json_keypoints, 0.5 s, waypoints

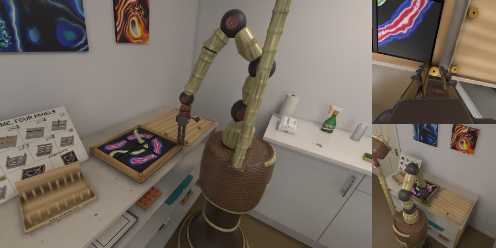R 345 54 927, 1 1 -100, 24 -97 -1, 33. Base. Camera -106 883 1515, 41 -79 -45, -86 -51 10
{"arm": {"points": [343.7, 53.1, 1047.4, 338.1, 79.6, 927.6, 351.0, 28.7, 927.2]}, "base": [0.0, 0.0, 0.000]}

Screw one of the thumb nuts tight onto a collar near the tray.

{"arm": {"points": [344.0, 53.4, 1047.3, 318.2, 56.8, 927.3, 370.4, 51.0, 927.4]}, "base": [0.0, -0.1, 0.000]}
